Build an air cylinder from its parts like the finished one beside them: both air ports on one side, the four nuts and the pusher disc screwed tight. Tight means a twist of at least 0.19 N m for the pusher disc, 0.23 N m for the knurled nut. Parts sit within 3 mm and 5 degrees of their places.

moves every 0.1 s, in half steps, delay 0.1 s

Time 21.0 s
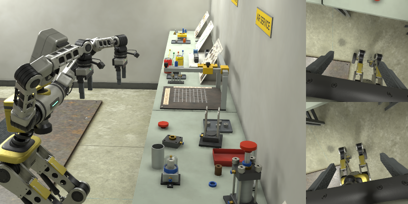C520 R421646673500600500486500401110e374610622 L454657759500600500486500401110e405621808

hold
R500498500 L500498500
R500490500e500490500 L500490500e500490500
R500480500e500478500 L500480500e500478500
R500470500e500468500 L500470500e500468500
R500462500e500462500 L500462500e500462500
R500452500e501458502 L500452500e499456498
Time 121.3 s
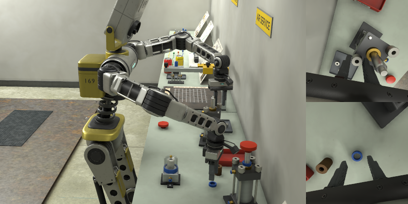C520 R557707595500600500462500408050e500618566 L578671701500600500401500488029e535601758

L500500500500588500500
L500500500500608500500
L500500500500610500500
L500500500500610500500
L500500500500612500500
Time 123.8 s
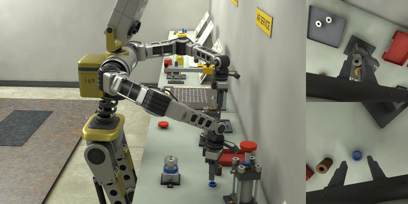C520 R557707595500600500461500408050e500617567 L578671702500600500484500401024e536609760

L498500501500566500500
L498500501500524500500
hold
hold
L498500501500454500510
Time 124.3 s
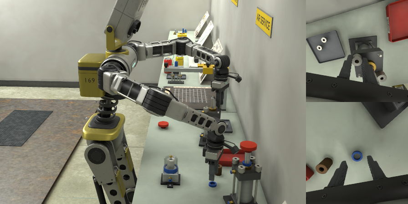C520 R557707595500600500462500408050e500617567 L578671702500600500447500415024e536610760

L498500501500408500505
L498500501501388502500e499492498
L498500501501386502500
L498500499500388500500
L500500500500388500500
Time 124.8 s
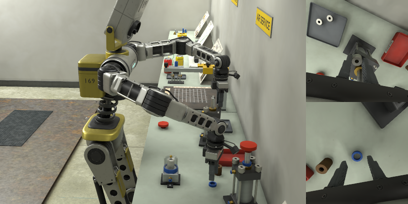C520 R557707594500600500462500408050e500618566 L578671702500600500529500404029e536609759

L502500501500388500500
L502500499500390500500
L500500500499390498500e500492500
L500500500499388498500
L500500500500388500500
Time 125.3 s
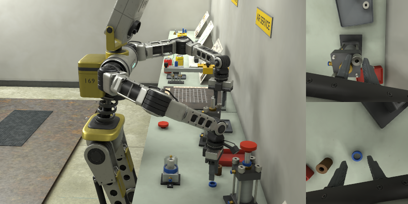C520 R557707594500600500461500408050e500618566 L578671702500600500597500476029e536608759

L500500500500390500500
L500500500500390500500
L500500500500390500500e499490498
L500500500500388500500
L500500500500388500500
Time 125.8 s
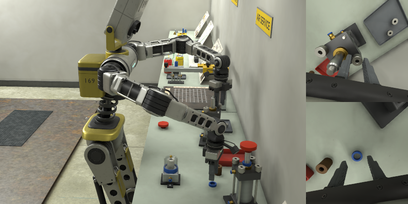C520 R557707595500600500462500408050e500618566 L578671702500600500570500572029e536606759

L500500500500390500500
L500500500500390500500
L500500500500388500500
L500500500500388500500e499490498
L500500500500390500500
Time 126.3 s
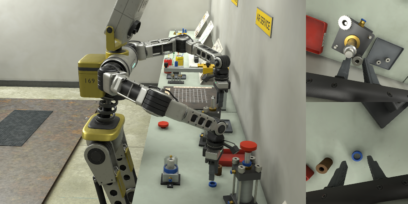C520 R557707595500600500462500408050e500618566 L578671702500600500473500596029e536605759

L499500498500390500500
L500500500500390500500
L500500500500390500500
L500500500500388500500
L500500500500396500500e500486494
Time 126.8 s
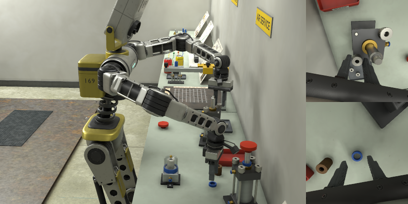C520 R557707594500600500462500408050e500618566 L578671701500600500403500526029e535603758

L500500500500436500500
L500498500500484500471
L498500501501542502500
L500500500500588500500
L500502500500608500500
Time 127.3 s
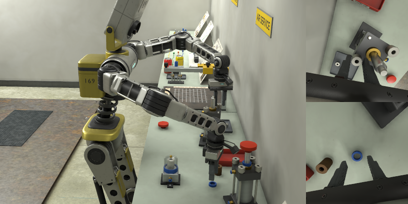C520 R557707595500600500462500408050e500618566 L578671701500600500401500510029e535603758

L501500502500610500500
L501500502500610500500
L501500502500610500500
L502500499500612500500
L502500499500612500500
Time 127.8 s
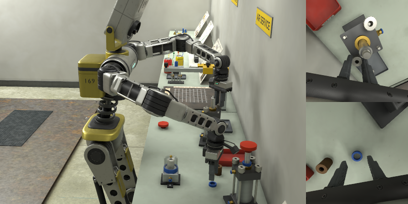C520 R557707594500600500462500408050e500618566 L578671702500600500458500591024e536605759

L502500499499610498500e500498500
L502500499499610498500
L502500499500612500500
L502500499500612500500
L501500498500612500500
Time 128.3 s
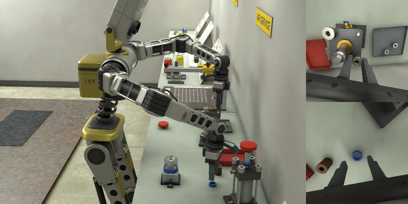C520 R557707595500600500462500408050e500618566 L578671702500600500557500582024e536606759

L501500498498612501500
L501500498498610501500
L501500498498610501500
L499500498500612500500
L499500498500612500500e500500500
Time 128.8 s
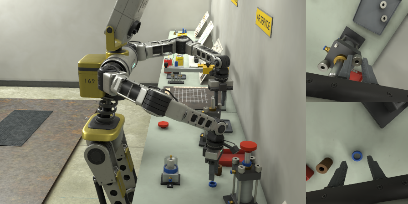C520 R557707595500600500462500408050e500618566 L578671702500600500600500493024e536608759

L499500498498612501500
L499500498498612501500
L499500498500610500500
L498500499500610500500
L498500499500612500500
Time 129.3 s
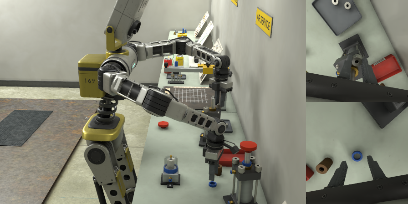C520 R557707595500600500461500408050e500618566 L578672702500600500544500410024e536609760

L498500499501612502500
L498500499501612502500e499496498
L498500499500604500500
L498500501500564500500
L498500501500522500500
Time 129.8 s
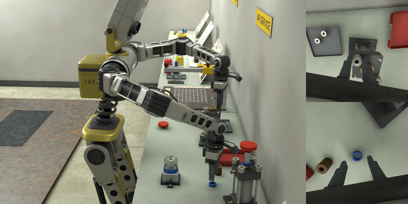C520 R557707594500600500462500408050e500618566 L578672701500600500450500413024e536610760

hold
hold
L498500501501454502510
L498500501501408502505
L500500500500390500500
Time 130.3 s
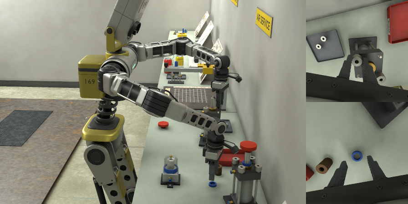C520 R557707594500600500462500408050e500618566 L578672701500600500467500405033e536610759

L500500500500388500500
L500500500500388500500
L501500502500390500500
L500500500500390500500e500492500
L500500500500388500500
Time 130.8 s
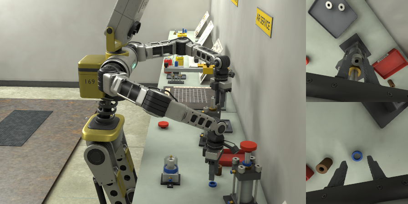C520 R557707594500600500461500408050e500618566 L578672702500600500565500424029e536609759

L500498500500388500500
L500500500500390500500
L500500500500390500500
L500500500500390500500e499488498
L500500500500388500500
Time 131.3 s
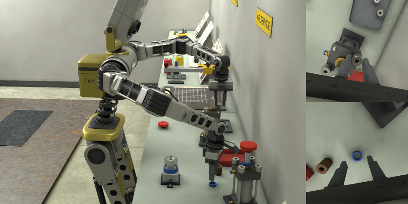C520 R557707595500600500462500408050e500618566 L578672702500600500598500518029e536607759

L500500500502388499500
L500500500500390500500
L500500500500390500500
L500500500500388500500
L500500500500388500500
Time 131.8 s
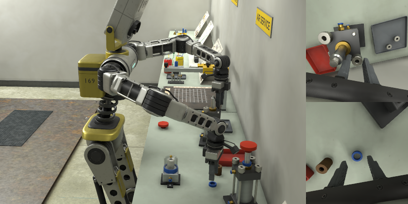C520 R557707595500600500462500408050e500618566 L578672702500600500535500594029e536606759

L500500500500390500500
L500500500500390500500e501490496
L500500500500390500500
L500500500500388500500
L500500500500388500500
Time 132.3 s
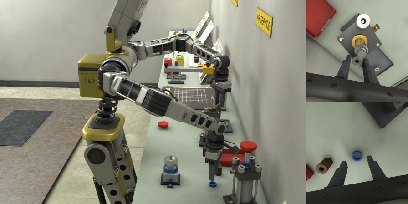C520 R557707594500600500462500408050e500618566 L578672702500600500437500577029e536604759

L500500500500390500500
L500500500500390500500
L500500500500396500500e500486494
L500500500500434500500
L500498500500484500471
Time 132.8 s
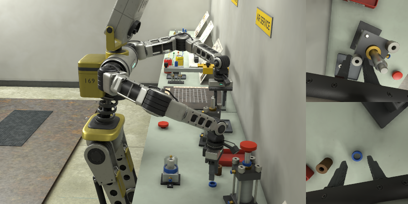C520 R557707595500600500462500408050e500618566 L578672702501600500400500491029e535602758

L498500501501542502500
L500500500501586502500
L500502500500606500500
L500502500500608500500
L500500500500608500500
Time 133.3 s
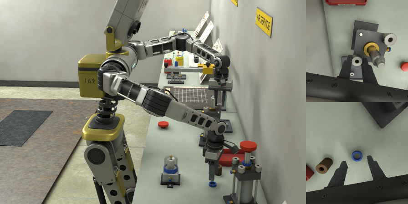C520 R557707595500600500462500408050e500618566 L578671702500600500412500548024e536604758

L500500500500608500500
L500500500500608500500
L500500500500608500500
L500500500500608500500
L500500500500608500500e500500500
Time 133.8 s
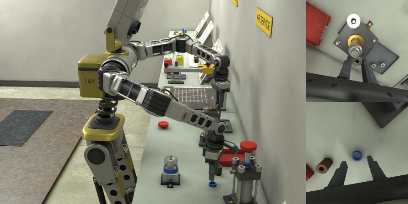C520 R557707595500600500462500408050e500618566 L578671702500600500494500600024e536606759

L500500500500608500500
L500502500500608500500
L500502500500608500500
L499502498500608500500
L499500498500608500500
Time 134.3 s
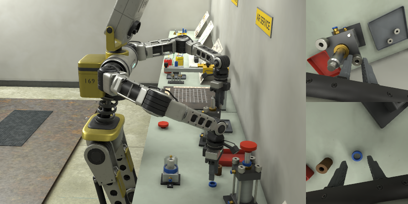C520 R557707595500600500462500408050e500618566 L578672702500600500581500559024e536607759

L499500498500608500500
L499500498500608500500
L499500498500608500500e501500498
L499500498500608500500
L499502498500610500500
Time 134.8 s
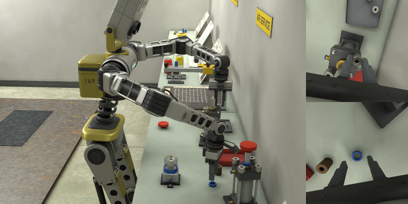C520 R557707595500600500461500408050e500618566 L578672702500600500593500462024e536608759

L499502498500610500500
L499502498500608500500
L499502498500608500500
L499502498501606502500
L498502499501600502500e501500498
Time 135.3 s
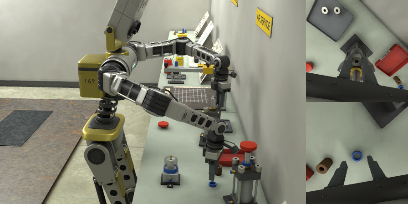C520 R557707595500600500462500408050e500618566 L578672702500600500517500401024e536610760

L498500499500590500500
L500500500500562500500
L500500500500532500500
L500500500500514500500
hold
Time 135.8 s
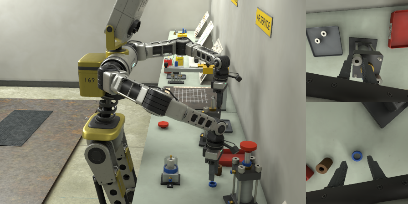C520 R557707595500600500462500408050e500617567 L578672702500600500461500408024e536610760

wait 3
L500502500
hold
hold
L500502500500514500500
L500502500500528500500
L500502500500530500500
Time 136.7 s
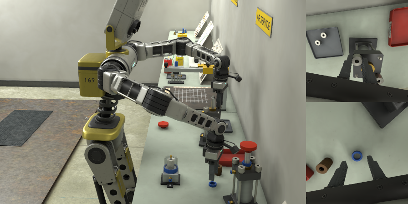C520 R557707594500600500462500408050e500617567 L578672702500600500454500411024e536610760

L500502500500522500500
L500502500500514500500
hold
hold
L500502500500502500510
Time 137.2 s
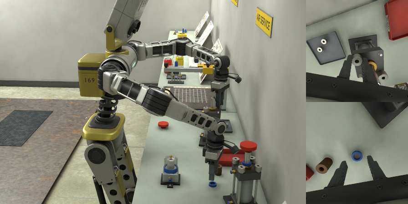C520 R557707594500600500462500408050e500617567 L578672702500600500443500418024e536610760

L500502500500502500505
hold
L498500501500500500500
L500500500500492500500
L500500500500454500500
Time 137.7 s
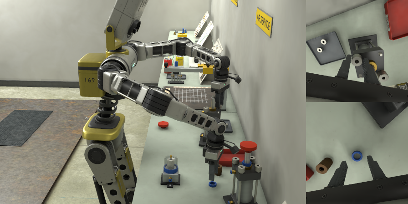C520 R557707594500600500462500408050e500617567 L578672702500600500443500418029e536610760

L500500500500412500500
L500498500500392500500e499490498
L500498500500388500500
L502498499500388500500
L502498499500390500500
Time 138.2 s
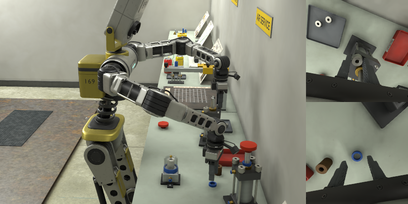C520 R557707594500600500462500408050e500618566 L578672702500600500524500403029e536609759

L500500500500390500500
L500500500500388500500
L500500500500388500500
L500500500499396498500
L500500500499434498500
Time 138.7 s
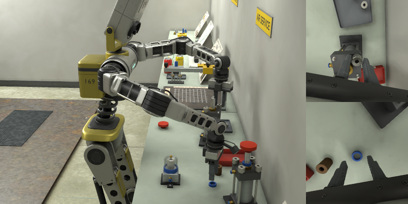C520 R557707594500600500461500408050e500618566 L578672702500600500596500471029e536609759

L500500500500484500471
L500500500500540500500e501496498
L499502498500582500500
L500500500500600500500
L500500500500596500500
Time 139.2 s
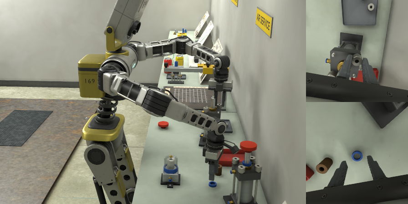C520 R557707595500600500462500408050e500618566 L578672702500600500588500452024e536609759

L500500500500562500500
hold
hold
hold
L500500500500538500500
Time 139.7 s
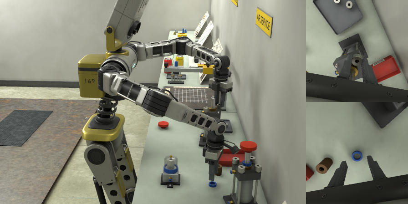C520 R557707595500600500462500408050e500618566 L578672702500600500565500424024e536609759

L500500500500574500500
L500500500500586500500
L500500500500582500500
L500500500500554500500
hold
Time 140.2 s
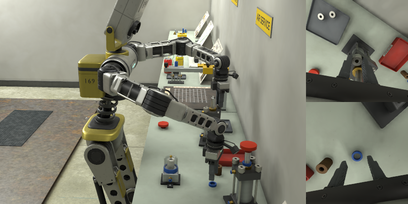C520 R557707595500600500462500408050e500618566 L578672702500600500508500400024e536610760

hold
hold
L500500500500500500510
L500500500500500500505
hold
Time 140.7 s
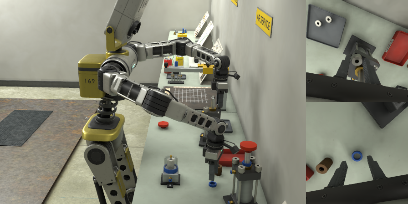C520 R557707594500600500461500408050e500618566 L578672702500600500504500400028e536610760

hold
L500494500
L500480500e499482498
L500456500
L500428500
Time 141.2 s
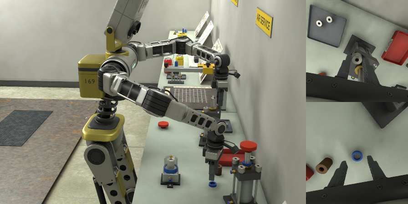C520 R557707594500600500462500408050e500618566 L578667702500600500505500400029e535607760

L505434509500486500500
L514472527501462502500
L520520544501440502504
L525556553500426500500
L528576559500418500503
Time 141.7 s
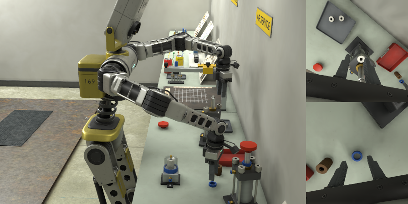C520 R557707594500600500462500408050e500618566 L582664710500600500544500410033e534606763

L529582561500416500500
L528584559500416500503
L528584559499416498500
L529584561501416498500
L528584559502416499500
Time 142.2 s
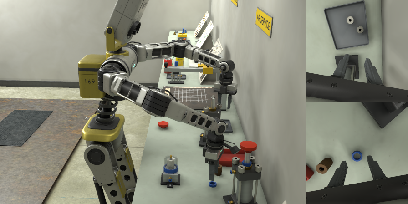C520 R557707595500600500462500408050e500618566 L590687726500600500595500468039e533617767

L527578553500424500504
L523566546499436498500e502528491
L516548535499452498500
L510528520499470498500
L505516509500484500500
